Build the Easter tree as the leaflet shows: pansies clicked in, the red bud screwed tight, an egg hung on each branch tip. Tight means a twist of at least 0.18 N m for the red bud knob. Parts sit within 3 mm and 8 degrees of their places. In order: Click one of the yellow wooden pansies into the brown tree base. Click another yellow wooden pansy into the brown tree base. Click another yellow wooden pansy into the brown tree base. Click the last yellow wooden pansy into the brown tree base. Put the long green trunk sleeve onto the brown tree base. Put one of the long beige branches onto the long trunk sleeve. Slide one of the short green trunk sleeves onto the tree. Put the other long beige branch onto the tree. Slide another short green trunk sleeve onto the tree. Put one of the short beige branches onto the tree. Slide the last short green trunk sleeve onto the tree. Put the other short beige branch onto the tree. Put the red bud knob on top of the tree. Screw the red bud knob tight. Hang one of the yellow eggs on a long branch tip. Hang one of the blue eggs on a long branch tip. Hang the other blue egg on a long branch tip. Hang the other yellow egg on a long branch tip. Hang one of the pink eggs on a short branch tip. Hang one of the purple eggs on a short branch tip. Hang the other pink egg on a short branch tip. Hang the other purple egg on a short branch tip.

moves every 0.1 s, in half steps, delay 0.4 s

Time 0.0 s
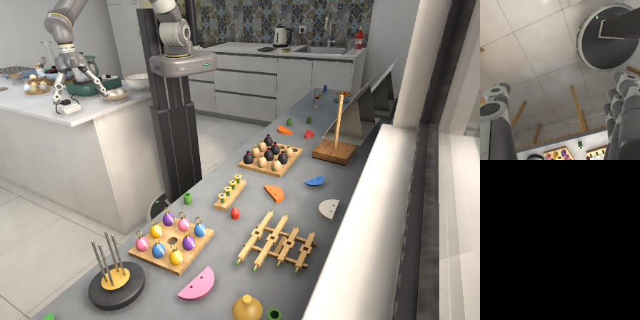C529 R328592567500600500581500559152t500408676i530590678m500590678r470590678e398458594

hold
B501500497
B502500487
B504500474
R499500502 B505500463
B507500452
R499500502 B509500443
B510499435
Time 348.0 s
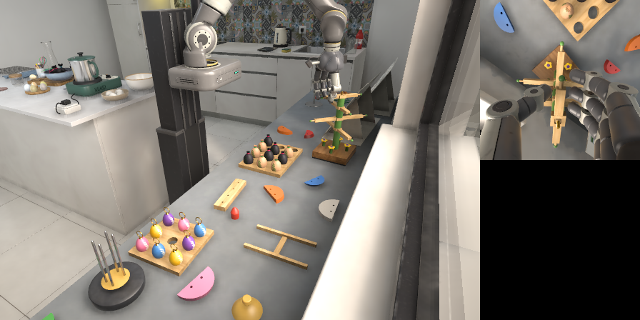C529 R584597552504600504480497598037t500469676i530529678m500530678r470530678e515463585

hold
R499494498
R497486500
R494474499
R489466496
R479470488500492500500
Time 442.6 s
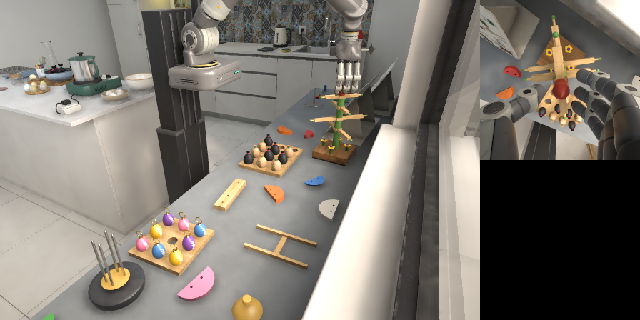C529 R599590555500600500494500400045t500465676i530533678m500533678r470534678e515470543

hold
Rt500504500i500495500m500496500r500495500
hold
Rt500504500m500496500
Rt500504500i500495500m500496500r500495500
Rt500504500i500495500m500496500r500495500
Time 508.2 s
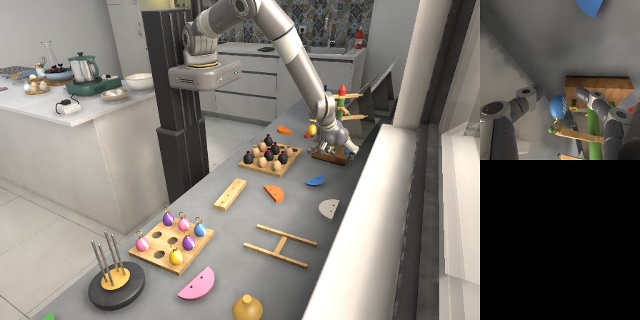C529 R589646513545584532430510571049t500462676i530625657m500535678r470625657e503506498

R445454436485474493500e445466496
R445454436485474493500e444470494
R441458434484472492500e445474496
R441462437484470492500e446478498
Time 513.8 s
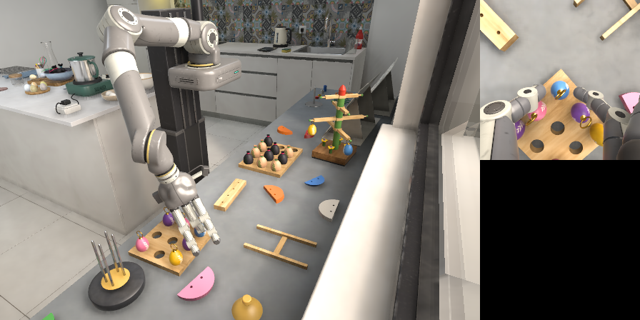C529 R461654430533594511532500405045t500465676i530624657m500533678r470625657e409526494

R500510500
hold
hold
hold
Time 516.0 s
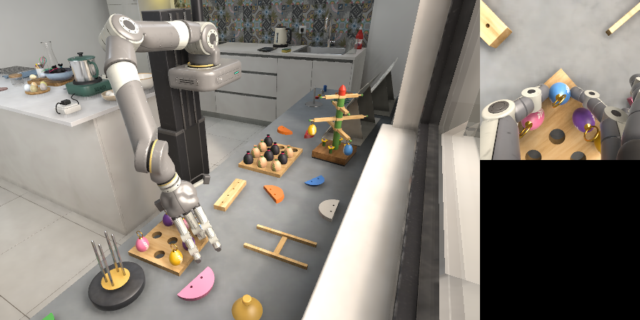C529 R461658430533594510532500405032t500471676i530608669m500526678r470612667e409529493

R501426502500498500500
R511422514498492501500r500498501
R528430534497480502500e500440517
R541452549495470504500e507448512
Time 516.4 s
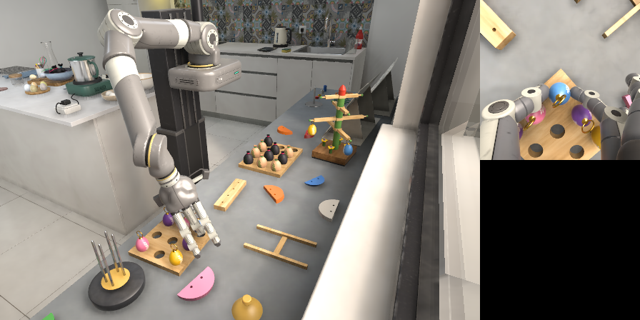C529 R461649430532594510532499405032t500471676i530606671m500526678r470607670e409523495

R546476558494464505500e516456508
R551490562492462506500e521464505
R551490562492464506500
R550490560494464505500
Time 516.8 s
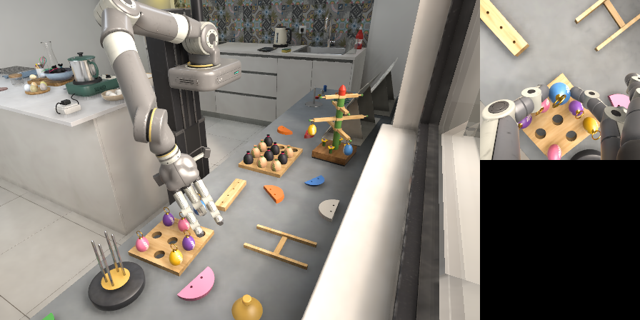C529 R465635435530595511541497409032t500471676i530605671m500526678r470606671e409509498

R548492562494462505500
R551494562492462506500
R551490562492464506500e537468500
R551488562492464506500
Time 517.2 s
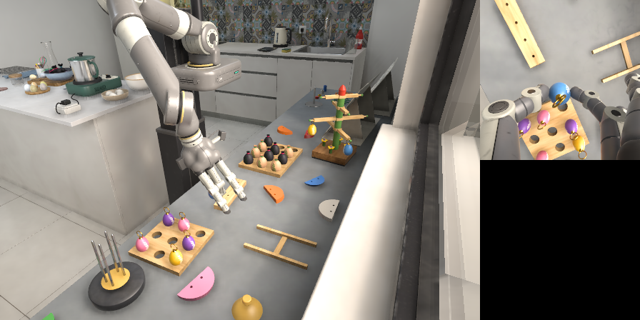C529 R475633448523597512565494424032t500471676i530605671m500526678r470606671e414501499

R550490560492464506500
R550492560494464505500
R550492560494462505500
R547492560492462506500e550474503
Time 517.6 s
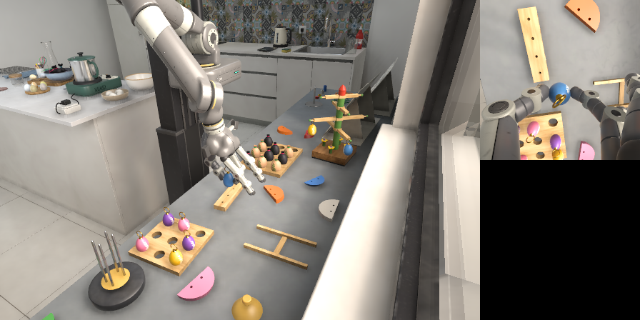C529 R486631462515598511584494446032t500471676i530605671m500526678r470606671e423493499

R550492560491464504500e551476502
R550492560492464503500e554476502
R548492562494462505500e555478504
R545494561495462504500
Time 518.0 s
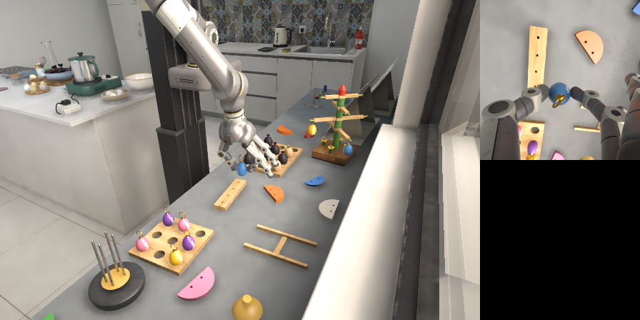C529 R498629476507599508597495476032t500471676i530605671m500526678r470606671e434486500

R543494565494462502500
R540494565494464502500
R537496564497462502500
R535496561498462501500e540496503
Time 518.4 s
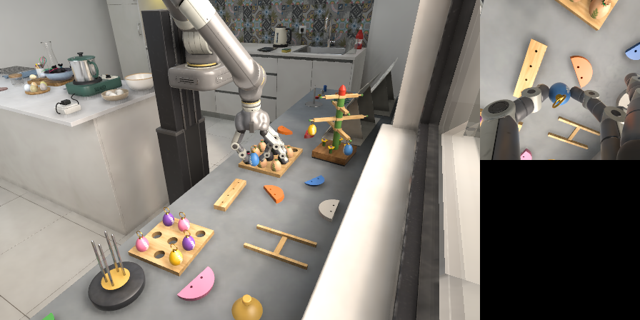C529 R509627490502600504600498505032t500471676i530605671m500526678r470606671e446482500

R531498562498462501500e537498503
R529500563500462500500e540498503
R529500563500462500500e540498503
R528498561500462500500e538500504
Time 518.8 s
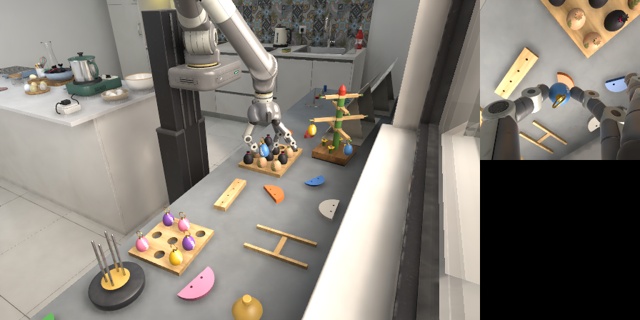C529 R517627502500600501595500530031t500471676i530605671m500526678r470606671e458479502

R525498561500462500500e538502504
R528498561502462499500
R531500562502462499500
R530500560500462500500
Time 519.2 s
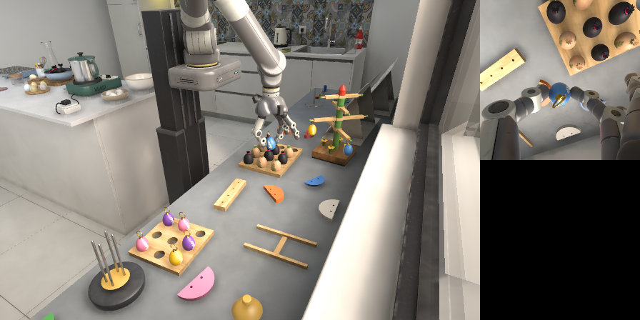C529 R524626516500600500582500557031t500471676i530605671m500526678r470606671e467478503

R525500561500462500500
R525500561502462499500e542508506
R527500560502462499500e544512505
R526500558500462500500e547510510
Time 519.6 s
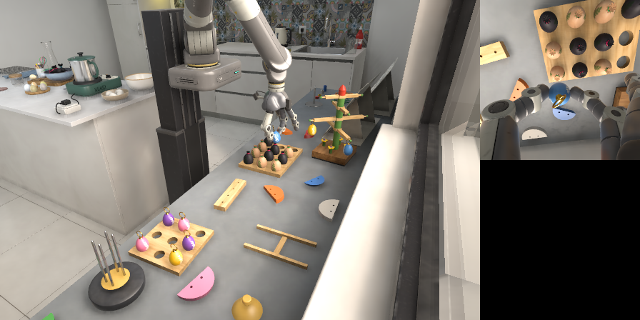C529 R530626529500600500562500578031t500471676i530605671m500526678r470606671e477479504

R526500558500462500500e548510514
R527500560500462500500e548510514
R528498561500462500500e550512518
R528498561500462500500e551510519
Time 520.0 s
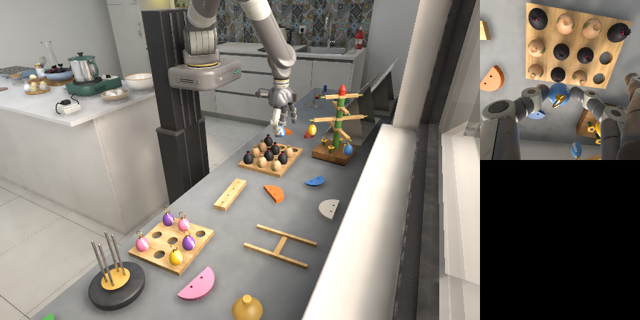C529 R537626544500600500533500594031t500471676i530605671m500526678r470606671e487480506

R528500561500462500500e551512522
R532500561499462498500e555514527
R534502559497462500500e557514533
R538502559494464499500e562514541
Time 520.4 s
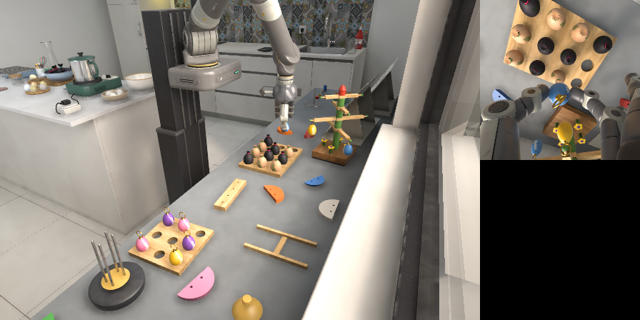C529 R542626555500600500508500600031t500471676i530605671m500526678r470606671e498483510

R541504559493464500500e566514549
R546504556490464500500e564514557
R548506554487464499500e565514564
R551504552484466499500e562514571
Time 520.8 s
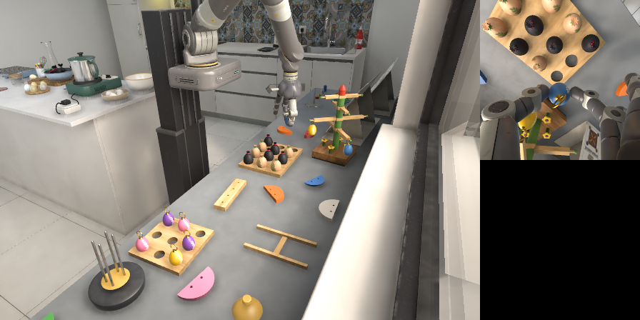C529 R550627568500600498478502598031t500471676i530605671m500526678r470606671e511486517

R554504550483466497500e557514574
R556506548483466497500e553516578
R554508550482466499500e549518580
R553508548482468499500e544518580
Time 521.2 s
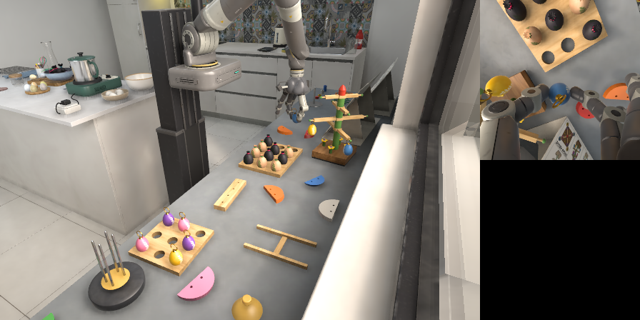C529 R560628580501599489452510587031t500471676i530605671m500526678r470606671e526489530

R553506545483470497500e537518574
R550506540485470496500e530518567
R545510534486472498500e525518561
R544516520489478498500e522522546
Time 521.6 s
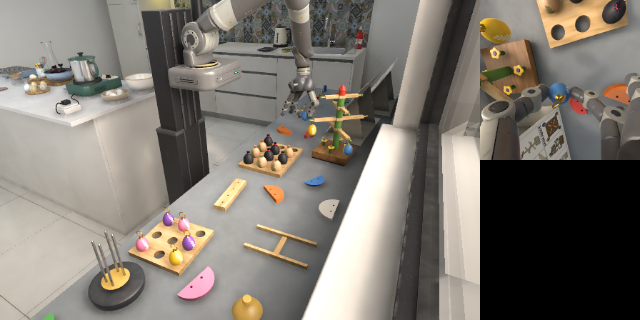C529 R572629591506597477431521570031t500471676i530605671m500526678r470606671e537493547

R544522500492484499500e518526524
R543526484496490501500
R538526474498494501500
R529524476
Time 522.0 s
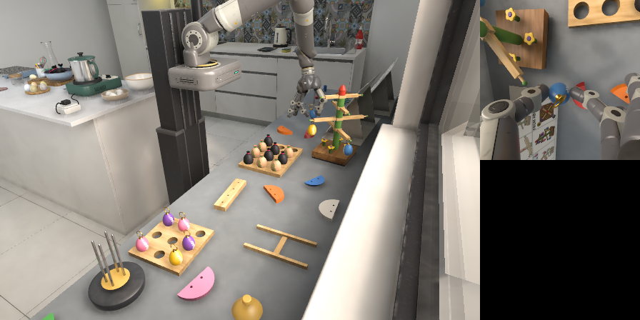C529 R584631599513594468418528550031t500471676i530605671m500526678r470606671e543497560

R522520476499498498500
R516518478
R511516482
R508512484
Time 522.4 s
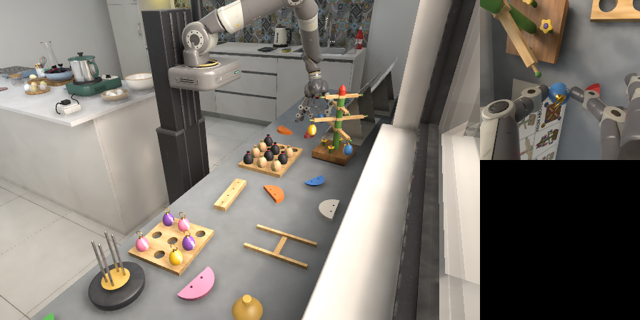C529 R593637595514593466415529544031t500471676i530605671m500526678r470606671e546503560

R506506488
R504502495
hold
hold
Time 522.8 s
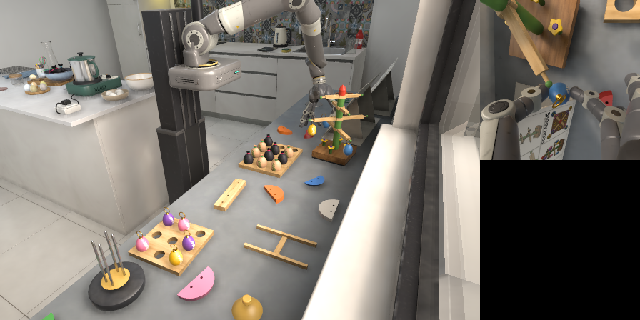C529 R596641591515593465415530543031t500471676i530605671m500526678r470606671e547505559

R499502496
R500502490
R501502484
R501500484
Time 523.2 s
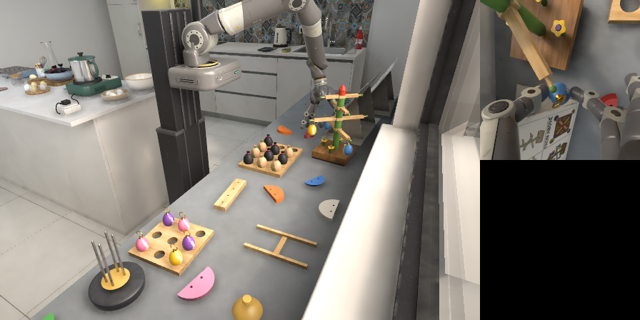C529 R597642590515593466415530543031t500471676i530605671m500526678r470606671e547506559

R501500487
R502500489
R502498486
R502498486
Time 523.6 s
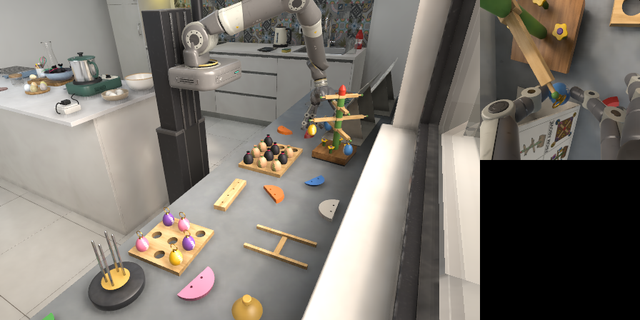C529 R597642587515593466415530543031t500471676i530605671m500526678r470606671e546505557

R501500487e498504487
R500502490
R501504494
R502504499
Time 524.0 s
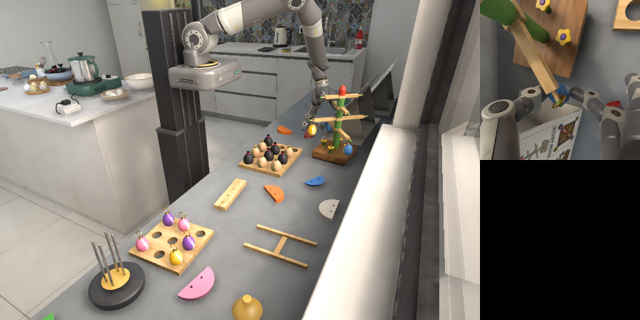C529 R597642584515593466415530543031t500471676i530605671m500526678r470606671e546505556

R500506500
R500504500
R500502500
hold
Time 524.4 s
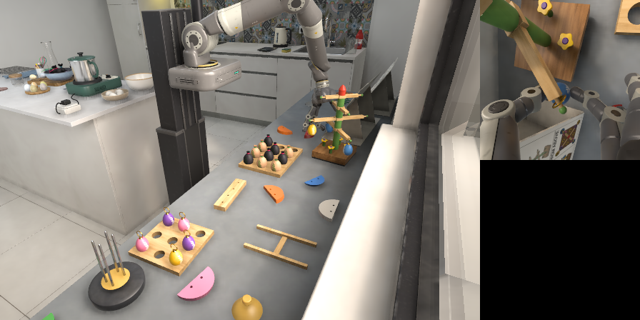C529 R598643583515593466415530543031t500471676i530605671m500526678r470606671e546506554

hold
Rt500503499m500496499
Rt500501500m500499500
Rt500499500m500501500
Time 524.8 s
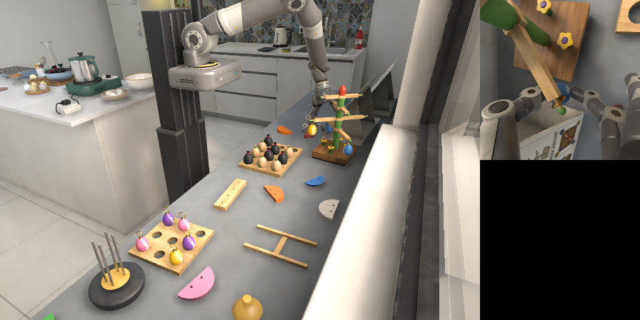C529 R597643583515593466415530543031t500471676i530605671m500526678r470606671e546506554

Rt500497500m500502500
Rt500496500m500503500
Rt500495500m500504500
Rt500489500i500509494m500511500r500509494
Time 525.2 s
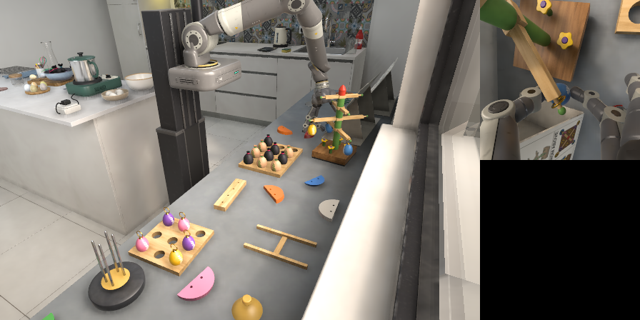C529 R597643583515593466415530543033t500471676i530605671m500527678r470606671e546506554

R500500500i500514490m500510500r500514491
Ri500515489r500515489
Ri500511491r500511492
Ri500507494r500506495
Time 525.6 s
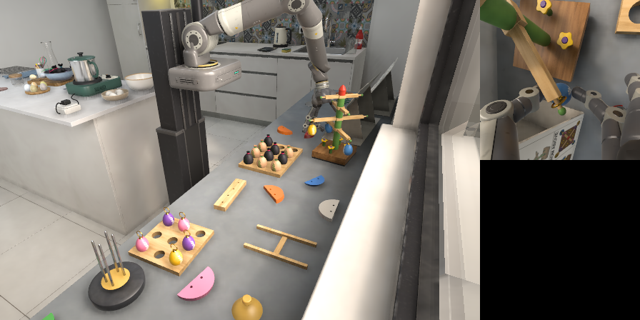C529 R598644583515593466415530543047t500464676i530609669m500534678r470609669e546506554

Rm500501500r500504497
Ri500503498r500502498
hold
Rr500501499
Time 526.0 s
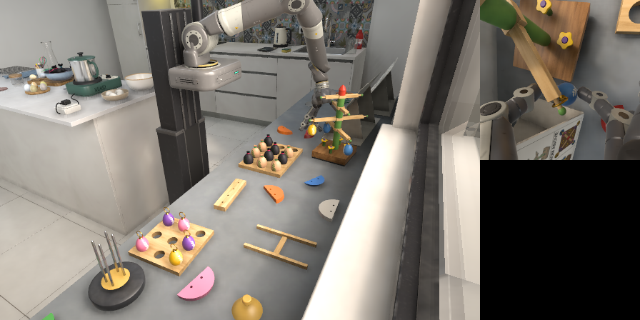C529 R598644583515593466415530543057t500459676i530622659m500539678r470623659e546506554

Rr500503497
Rr500504496
hold
hold
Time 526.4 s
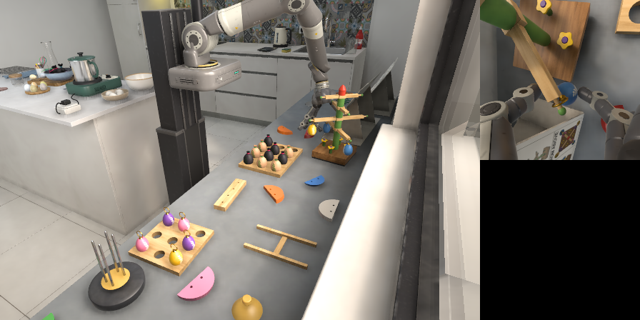C529 R598644583515593466415530543058t500458676i530625657m500539678r470622659e546506554

R498500504r500504496
R496498508
R495488514
R497478517
R497470522
R493462528
R487452529
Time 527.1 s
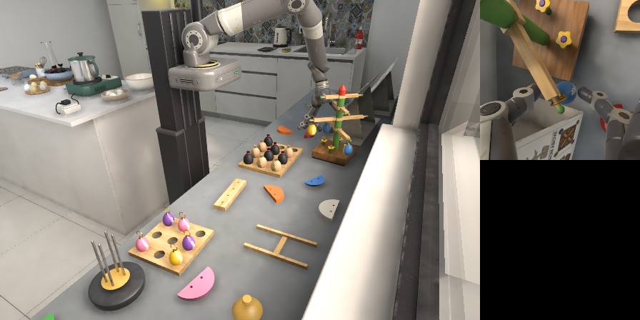C529 R597643584515593466415530543058t500458676i530625657m500539678r470622660e546506555

R477450529501500502500
R459454522507504502500e479464485
R440464510510510503500e474464465
R431474494515512504500
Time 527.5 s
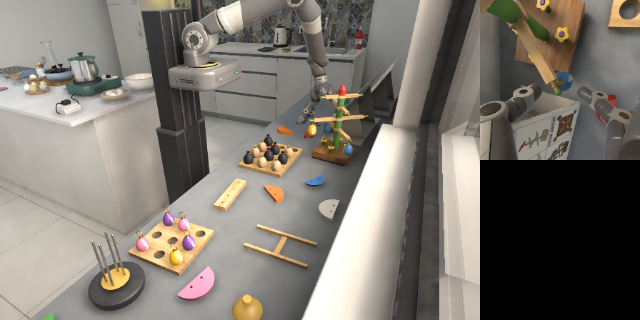C529 R596636589515593466415530543058t500458676i530625657m500539678r470622660e544500558

R429484488516514505500
R432488488516514505500
R437490492515514504500
R441492491514512505500
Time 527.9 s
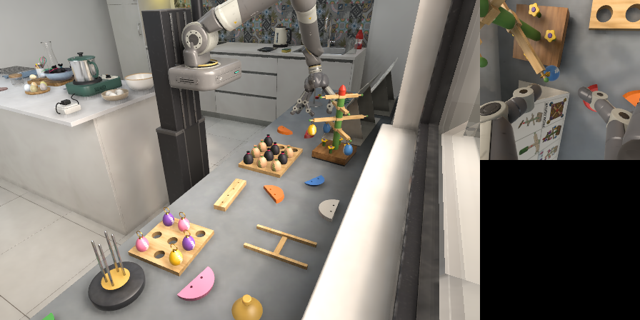C529 R586626593513595470417526548058t500458676i530625657m500539678r470622660e538492552

R448494491512510503500
R460494492511508504500e476494461
R465494493510508503500e479496465
R472494496507506502500e482496476
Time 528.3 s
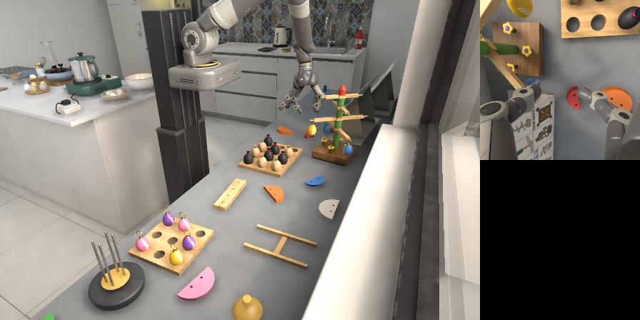C529 R569624591507598482422517560058t500458676i530625657m500539678r470622660e531486543

R478496497505504504500
R484498499504502502500
R490500497503502500500
R496500498
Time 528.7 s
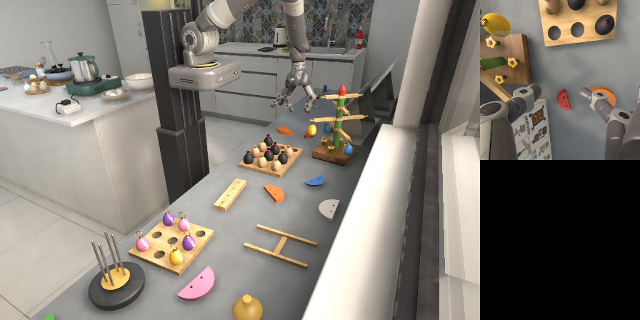C529 R561622590505599488425512566058t500458676i530625657m500539678r470622660e526484536

hold
hold
Rr500503497
Rt500492503i500495504m500507502r500499501
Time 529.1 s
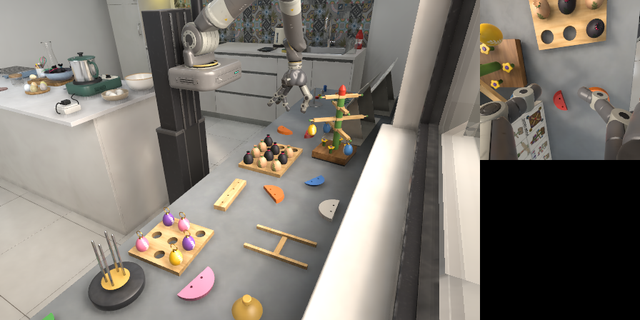C529 R559622590504599490426510567058t500458676i530625657m500539678r470622660e524484534

Rt500477505i500485511m500524504r500489508
Rt500460503i500478516m500535503r500478514
Rt500456498i500473516m500543498r500472516
Rt500470497i500478512
hold
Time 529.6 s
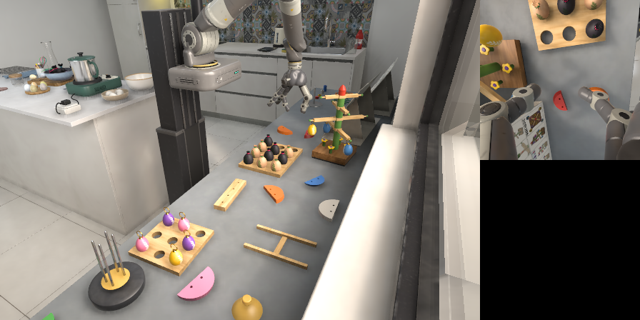C529 R559622590504599490426510567072t500452678i530620661m500547680r470619662e524484534

Rt500491497m500506498r500495502
hold
Rt500501498i500495500m500497499r500495500
R496500495500504500500t500511499i500487500m500489500r500488500
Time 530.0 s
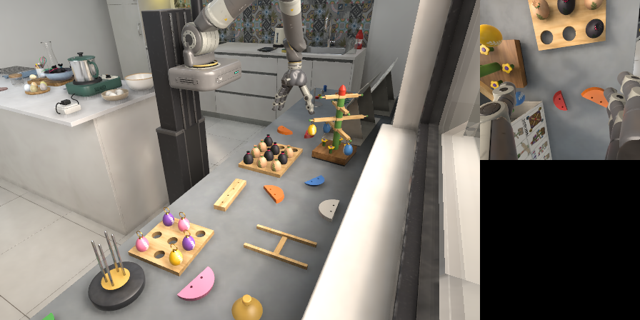C529 R559622590504599490426510567152t500412678i530593677m500588679r470593677e524484534

R493502488500506500500m500488500r500488500
R489502478503510500500t500510500i500489500m500489500r500489500
R483502470503516500500t500508500i500489500m500489500r500489500
R476502461503522500500t500507500i500489500m500489500r500489500
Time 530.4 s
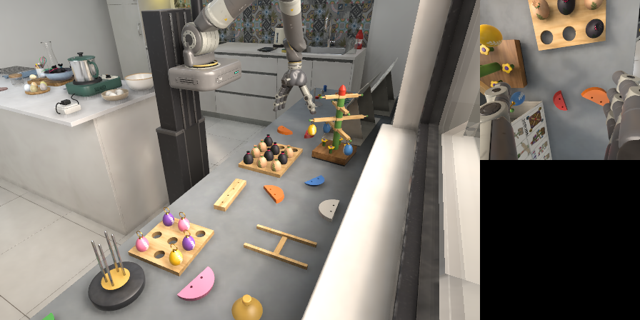C529 R559622590504599490427510568150t500412677i530585679m500585678r470586678e524484534

R473504453503526500500t500506500i500489500m500489500r500489500
R467506445504530499500t500506499i500489500m500489500r500489500e462494458
R464506437504534499500t500507500i500489500m500489500r500489500e453494453
R463506433506536501500t500508500i500489500m500489500r500489500
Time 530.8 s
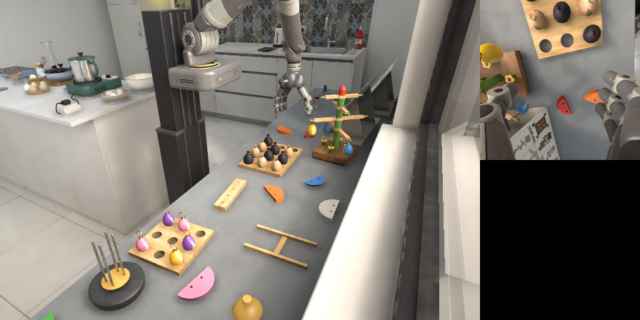C529 R554623582503600492438508578121t500424677i530569678m500569678r470569678e520482529

R466506433506536501500t500509500i500489500m500489500r500488500
R466506433504536499500t500510500i500488500m500489500r500488500
R463508433503536500500t500510500i500488500m500488500r500488500
R461506430503536500500t500511500i500488500m500488500r500488500e441494464
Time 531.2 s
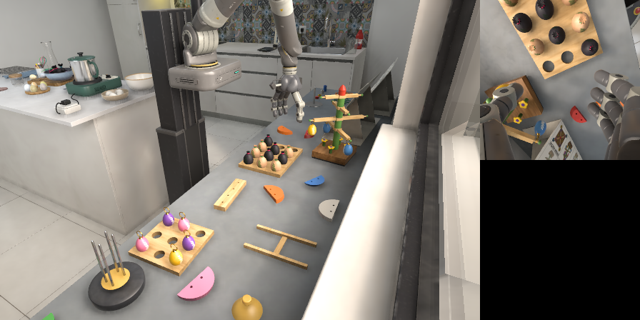C529 R547624570501600495457506590104t500430676i530558678m500558678r470558678e509481520

R463504426503534500500t500511500i500488500m500488500r500488500e434494464
R461502424503534500500t500510500i500489500m500489500r500489500e431492471
R463502423502536499500t500510500i500495500m500494500r500495500
R462502421500536500500t500511500i500496500m500496500r500496500
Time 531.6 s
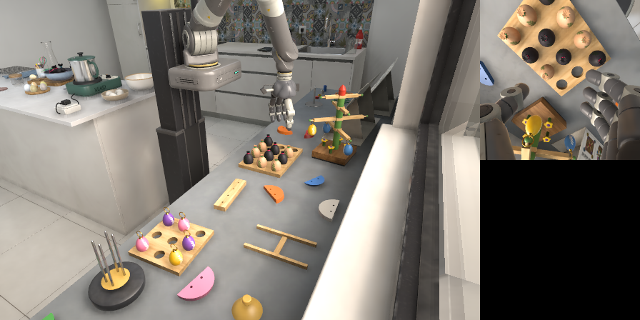C529 R539625556501600497484503599080t500441677i530544678m500544678r470544678e496479512

R462502418500536500500t500512500
R464500417500536500500t500512500e436494487
R463500416500536500500t500502499i500497499m500498499r500498499e439496488
R464502415497536500500t500503500i500499500m500499500r500499500e444496492
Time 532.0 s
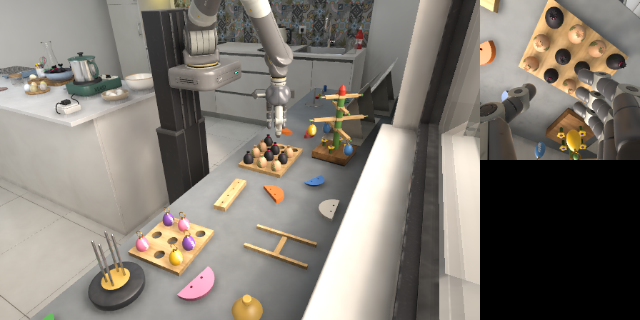C529 R530626538500600499511501599060t500452677i530536678m500535678r470535678e481477508

R465502416497536500500t500503499i500499500e448498494
R464500415497536500500t500506499i500498500m500498500r500498500e449498495
R461496414497536500500t500502500i500500499m500500499r500500499e450498497
R460498415497536500500t500502500i500501500m500501500r500501500
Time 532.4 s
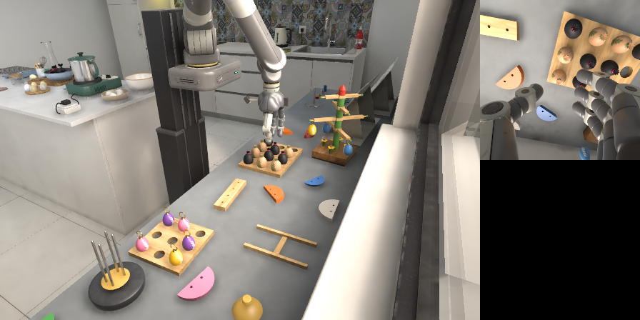C529 R522626520501600499538501593050t500460676i530533678m500533678r470533678e468476505

R461500417497536500500m500501500
R462498414498536501500
R459498411498536501500e456512495
R459500411499536498500e457516492
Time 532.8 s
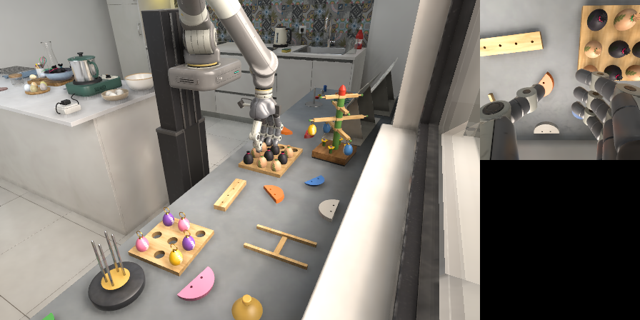C529 R513626501501600497562502578046t500463676i530532678m500533678r470532678e456476504

R459502414499536498500e464514492
R458500412497534500500e470514493
R456502413497534500500e471518491
R449502414497534500500e471518491
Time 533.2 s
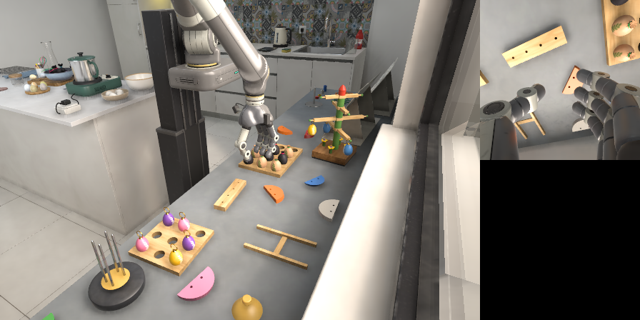C529 R504626482500600497581502558046t500464676i530533678m500533678r470533678e447478503

R445504416497532500500e471520491
R445508419497532500500e472522489
R443510420496532501500e474524489
R443510423496530501500
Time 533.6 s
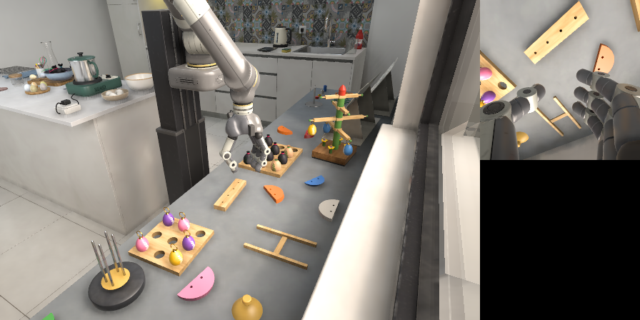C529 R494626463500600496594502535046t500464676i530533678m500533678r470533678e440482501

R440510425497528500500
R440510425496526498500
R438512426496528498500
R438510426497528500500e479534485
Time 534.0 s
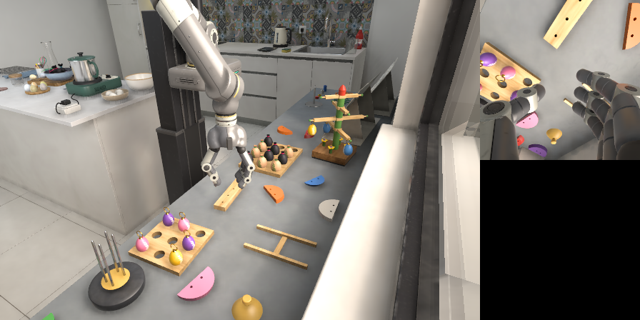C529 R481628445499600494599502511046t500464676i530533678m500533678r470533678e434488499

R441508424497528500500e481538484
R441508424496528501500e487538485
R442510428496526501500
R450512435497522500500
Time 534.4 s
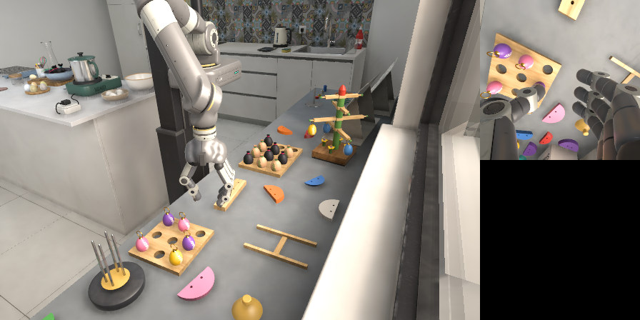C529 R467631429498600493599501490046t500464676i530533678m500533678r470533678e429495496

R460518445497516500500
R468528457497510500500
R478534467
R485532476498502501500
